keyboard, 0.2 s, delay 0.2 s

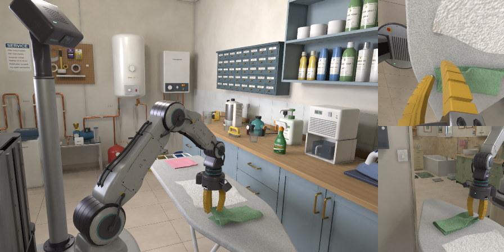R 98 515 936, 0 100 0, 69 0 72, 31. Camera 1432, 0 19 98, 100 -1 0

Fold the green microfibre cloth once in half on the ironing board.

> a1 r13 z18
